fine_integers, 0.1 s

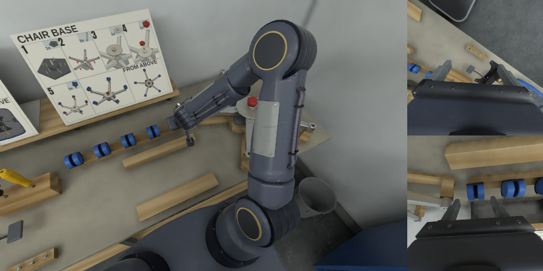R 528 -145 898, 61 0 -79, 0 100 0, 72. L 228 424 1083, 0 0 -100, -48 88 0, 110. Base. Camera 36 -30 1507, 51 -24 -82, -43 -90 0
52763,-14539,89834,-15,24833,-11,7172,22764,42401,108321,-7810,30385,-13,11000,0,0,0

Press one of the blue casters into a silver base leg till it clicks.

53762,-14474,88452,-11,24818,-7,7172,22782,42404,108311,-7811,30388,-16,11000,6,-3,-1
